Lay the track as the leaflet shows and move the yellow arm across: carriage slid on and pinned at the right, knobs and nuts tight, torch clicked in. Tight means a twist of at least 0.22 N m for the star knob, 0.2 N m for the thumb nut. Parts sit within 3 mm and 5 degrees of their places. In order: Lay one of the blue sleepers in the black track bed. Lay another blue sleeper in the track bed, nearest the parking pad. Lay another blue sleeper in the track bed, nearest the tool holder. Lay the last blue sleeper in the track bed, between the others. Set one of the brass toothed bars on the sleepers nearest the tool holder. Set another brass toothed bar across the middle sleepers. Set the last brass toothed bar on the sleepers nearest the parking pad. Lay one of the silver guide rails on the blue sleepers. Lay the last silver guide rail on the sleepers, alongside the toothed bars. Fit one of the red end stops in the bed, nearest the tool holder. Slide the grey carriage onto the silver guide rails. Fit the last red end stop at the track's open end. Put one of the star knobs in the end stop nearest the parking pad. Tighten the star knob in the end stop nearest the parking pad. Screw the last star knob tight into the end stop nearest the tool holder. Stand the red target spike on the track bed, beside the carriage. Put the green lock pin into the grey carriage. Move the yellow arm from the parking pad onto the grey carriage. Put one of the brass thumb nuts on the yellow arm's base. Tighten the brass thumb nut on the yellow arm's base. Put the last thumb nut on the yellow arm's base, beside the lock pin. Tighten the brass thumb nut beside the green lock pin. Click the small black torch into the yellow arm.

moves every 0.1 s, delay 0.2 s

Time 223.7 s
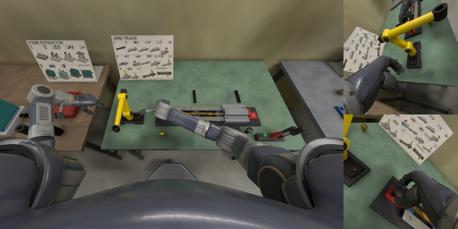C562 R485672343500600500487500599028t515525624i524568626m506568625r490540564l479539558e561622283 L395655336500600500413499450033t515477625i524430625m506430626r490460566l479461559e397610255 E500562

R501499499500523500500t506531489r500500497l500500498
R502499499500525500500
R502499499500525500500t511531489r499501497l500501498
R502499499500524500500
R503499499500524499500t514531489m500483493l500501498
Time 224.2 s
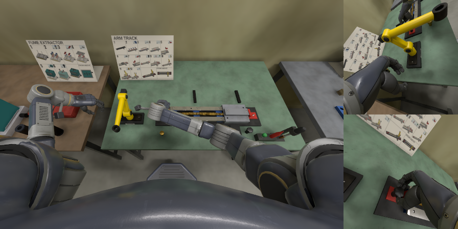C562 R485672343500600500520501598026t509526624i526566625m506568625r491540559l479540554e553620286 L395655336500600500413499450033t515477625i523430625m506430626r490460566l479461559e397610255 E500562

R503499499500523499500t516531489r500501498
R503499498500515500500
Rt518531489i495485495r500501499l500501499
Rt519531489r500502499
R503499498499502500500t520531488
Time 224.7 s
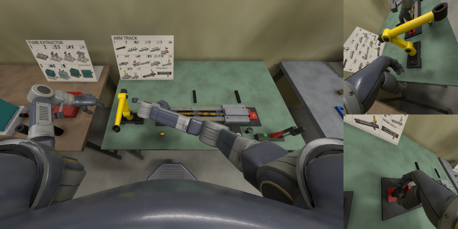C562 R485672343500600500554500584025t506527623i526565625m507569625r490541557l478541552e543617288 L395655336500600499413499450033t515477625i524430625m506430626r490460566l479461559e398610255 E500562

hold
Rt514525492i497488496m499487495
Rt505508499i498496499m499495499
Rt499499500i500501500m500501500r500499500
Rt500498500i500502500m500502500
Rt500497500i500503500m500503500
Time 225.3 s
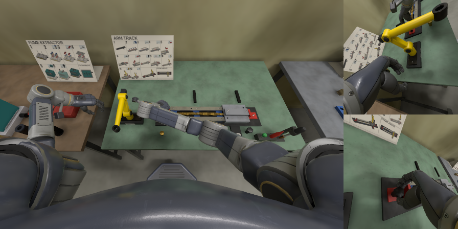C562 R485672343500600500556500583026t508527623i526565625m507569625r490543556l478542551e543617288 L395655335500600499413499450033t515477625i523430625m506430626r490460566l479461559e398610255 E500562

Rt500496500i500503500m500504500
Rt504488500i500512500m500511500r500498503l500498504
Rt506487500i500516499m500511499r500498506l500499503
Rt506491501i497511500m500508500r500499505l501498506
Ri497504500r500500503
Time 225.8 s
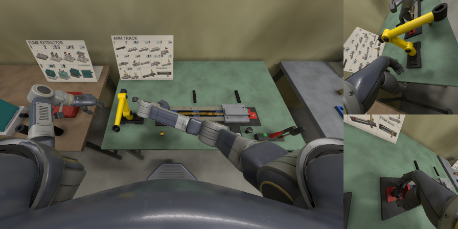C562 R485672343500600499557501582038t508520624i527572626m507575626r490542556l478541551e542617289 L395655336500600500413499450033t515477625i523430625m506430626r490460566l479461559e397610255 E500562

Rt502499500r500500502l500500503
Rt502500500i499499500r500500502l500500502
R501497499m499499500r500500502l500500502
R502487500501499500500r500500502l501499502
R506477500501497500500r500500502e510498505
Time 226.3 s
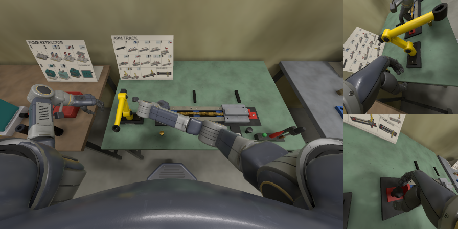C562 R485672343500600499557501582057t514511624i524583626m507583626r490541563l478540558e542617289 L395655336500600499413499450033t515477625i523430625m506430626r490460566l479461559e397610255 E500562

R524480501500491500500r500500502
R544489502500485500500
R555496501500482500500
R556498500500482500500e547517461
R554498501500482500500e538514457
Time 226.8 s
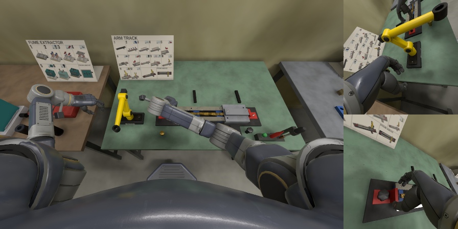C562 R499664344500600500542500591056t515511624i524583625m506582626r490540565l479539559e555620285 L395655336500600499413500450033t515477625i524430625m506430626r490460566l479461559e398610255 E500562

R553498501500483500500
R553499501500483500500e508514446
R555499500500482500500e495512448
R556498498500482499500
R557497496500482499500
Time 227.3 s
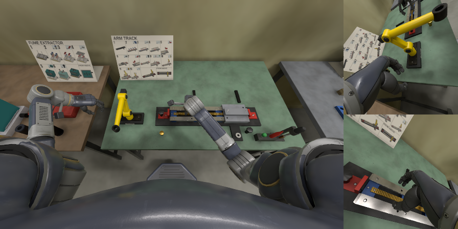C562 R527663345499600499509501600056t515511624i524583625m506582626r490540566l479539559e571629259 L395655336500600499413499450033t515477625i523430625m506430626r490460566l479461559e397610255 E500562

R557498493500481500500
R556499490501481500500
R555499487500481499500
R554499484500481499500e522495497
R553498481500481499500e529493497
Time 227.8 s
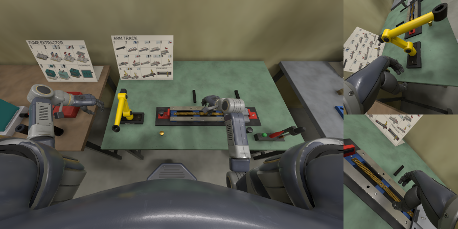C562 R554662343499600500478500598056t515511624i524583625m506582626r490540566l479539559e566632243 L395655336500600499413499450033t515477625i523430625m506430626r490460566l479461559e397610255 E500562

R552499479500482500500e532491497
R551499478500482500500
R550498477500482500500
R549498476499481500500
R550499476499481500500
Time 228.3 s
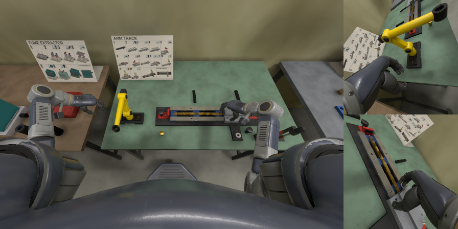C562 R583661333500600500445500584056t515511624i524583625m506582626r490540566l479539559e580628241 L395655336500600499413499450033t515477625i523430625m506430626r490460566l479461559e397610255 E500562

R550499476500482500500
R549499477500483500500
R545502479500484500500
R538506482500486500500e526480506
R523514488500491499500
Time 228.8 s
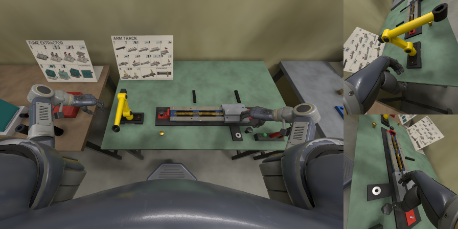C562 R613661319500600500418500558056t515511624i524583625m506582626r490540566l479539559e597618241 L395655336500600500413499450033t515477625i523430625m506430626r490460566l479461559e397610255 E500562

R508519495
R500514498
R499505499
R499500499500500500500
R500500499
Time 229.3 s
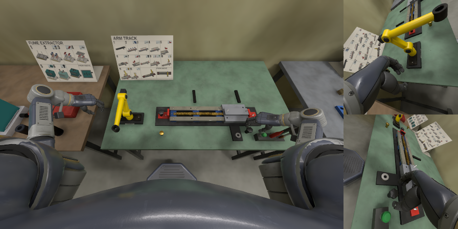C562 R621668315500600500413500548056t515511624i524583625m506582626r490540566l479539559e603614243 L395655336499600499413499450033t515477625i524430625m506430626r490460566l479461559e397610255 E500562

hold
hold
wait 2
R499499499
R498499499
hold
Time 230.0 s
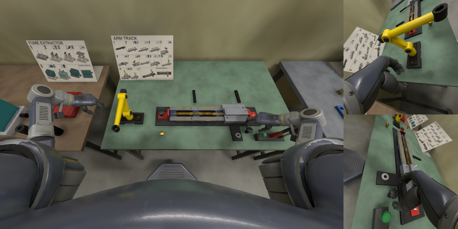C562 R621668315500600500413500548056t515511624i524583625m506582626r490540566l479539559e604614243 L395655336499600499413499450033t515477625i523430625m506430626r490460566l479461559e397610255 E500562

hold
hold
R499508500500499500500
R499517500500498500500
R499521499
R500519499
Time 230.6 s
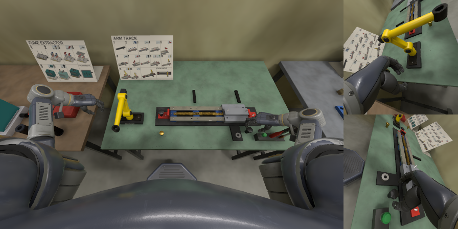C562 R621669315500600500412500548056t515511624i524583625m506582626r490540566l479539559e603614244 L395655336499600500413499450033t515477625i523430625m506430626r490460566l479461559e397610255 E500562

R500511499
hold
hold
hold
Rt500505500i500495500m500495500
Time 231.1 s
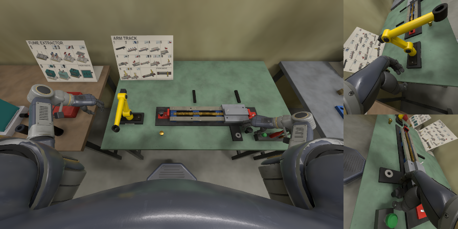C562 R620677315500600500412500547056t515511624i524583625m506582626r490540566l479539559e602615246 L395655336499600499413499450033t515477625i523430625m506430626r490460566l479461559e397610255 E500562

hold
Rt500505500i500495500m500494500
Rt500504500i500495500m500494500
Rt500504500i500495500m500494500
Rt500504500i500495500m500494500
Rt500504500i500495500m500494500
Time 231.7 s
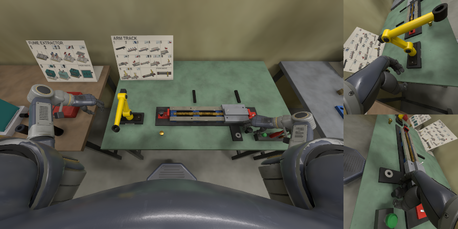C562 R620677315500600500412500547046t515516624i524578626m506576626r490540566l479539559e602615245 L395655336499600499413499450033t515477625i523430625m506430626r490460566l479461559e397610255 E500562

Rt500504500i500495500m500494500
Rt500504500i500494500m500494500
Rt500501500i500494500m500499500
Rt499500500i500494500
Rt500502500i500499500m500497499
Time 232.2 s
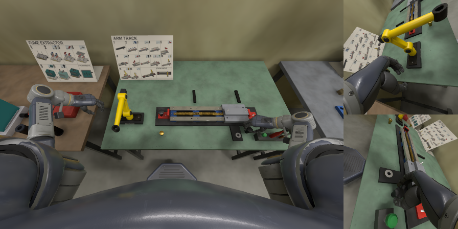C562 R620677315500600500412500547032t515521625i524569626m506568626r490540566l479539559e602615245 L395655336499600499413499450033t515477625i524430625m506430626r490460566l479461559e397610255 E500562

Rt501513498i499496499m500493498r500500499l500500499
Rt502521495i499493497m500490496r500500497l500500497
Rt502521495i499492497m500490496l501500497
Rt502521495i499490497m500489496r500500497
R500496499r500500497l501501497
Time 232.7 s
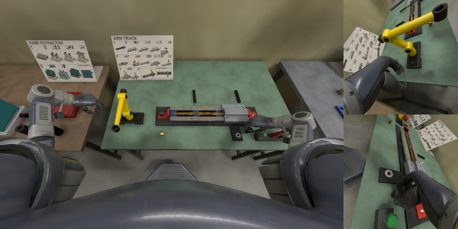C562 R620677315500600500412500547029t515522625i524566626m506566626r490540564l479539558e602615245 L395655336499600500413499450033t515477625i523430625m506430626r490460566l479461559e397610255 E500562

R500491499
R500486499r500500497
R500481499r499500497l500500498
R500484499
R500492499
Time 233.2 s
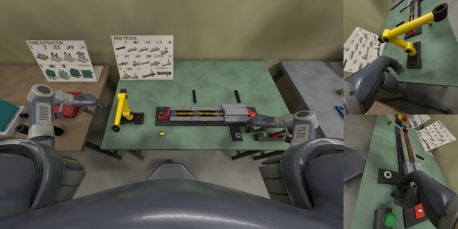C562 R620673315500600500412500547028t515522625i524565625m507566626r491540560l479540554e602615245 L395655336499600499413499450033t515477625i524430625m506430626r490460566l479461559e397610255 E500562

Ri499491498r500501498l500501498
hold
hold
R504497506500507500500e503497501
R508495513500515500500m499489496r500502499l500501500
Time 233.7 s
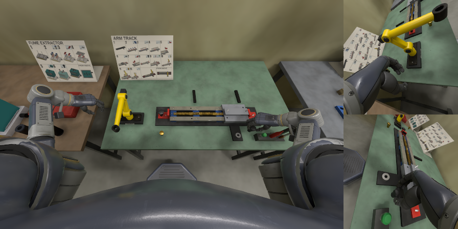C562 R620669315500600500412500547028t515522625i524565625m507566626r490541557l479541552e603614244 L395655336499600499413499450033t515477625i524430625m506430626r490460566l479461559e397610255 E500562

R509494516500518500500
R509494516500518500500
R509494516500518499500
R509494515500519499500
R509494515500518500500t503522494m500488496
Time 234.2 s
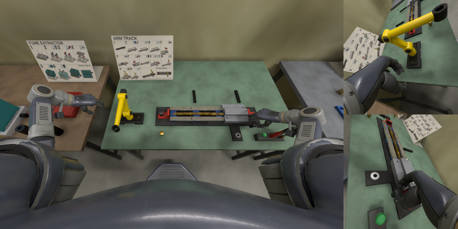C562 R624667322500600499426500567028t515522625i524565626m506566626r490543556l478542551e603614245 L395655336499600499413499450033t515477625i523430625m506430626r490460566l479461559e397610255 E500562

R509494515500518500500t503520495i498491497m500489496
R510494515500518499500
R509494516500518499500t502520495e501499503
R509494516500518500500e502499503
R510493515500518500500e501500504
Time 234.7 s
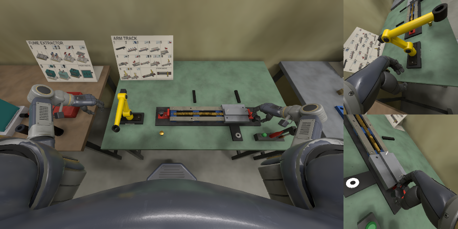C562 R630664331500600498454501589028t516522625i524565625m506566626r490543556l478542551e602615247 L395655336499600500413499450033t515477625i524430625m506430626r490460566l479461559e397610255 E500562

R510493515500518499500e500500506
R509495515500518499500e500499506
R508500514500516500500
R507505512500513500500t501522494
R504510506500508499500t501520495
